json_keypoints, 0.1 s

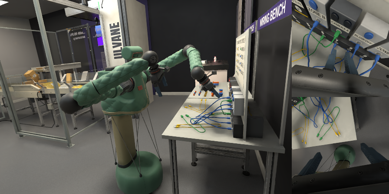R 522 -451 1163, 17 34 -92, 1 -94 -34, 110. L 828 -215 1064, 59 19 -78, 31 -95 0, 24. Base. Camera 860 -1398 1374, -42 87 -24, 91 41 -10
{"right": {"points": [501.7, -492.0, 1274.1, 521.5, -390.4, 1185.4, 522.6, -512.1, 1140.9]}, "left": {"points": [757.1, -237.0, 1158.0, 834.8, -235.3, 1064.0, 821.5, -193.8, 1063.8]}, "base": [0.0, 0.0, 0.000]}

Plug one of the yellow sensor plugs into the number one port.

{"right": {"points": [501.9, -492.6, 1273.8, 521.7, -390.9, 1185.1, 522.7, -512.6, 1140.5]}, "left": {"points": [744.3, -183.1, 1151.1, 819.8, -169.1, 1056.4, 800.1, -130.3, 1056.4]}}
